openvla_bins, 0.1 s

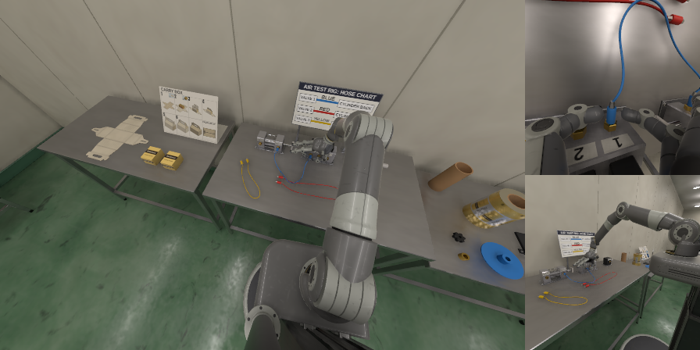R 292 -107 1085, -34 45 83, -90 -41 -14, 26, tips 0 -26 157, 30 125 156, 0 23 160, -30 125 156. Base. Camera 888, 0 -56 -83

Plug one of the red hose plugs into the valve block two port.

129 128 124 128 128 128 44 128 128 128 128 128 128 128 128 128 128 128 128 128 128 128
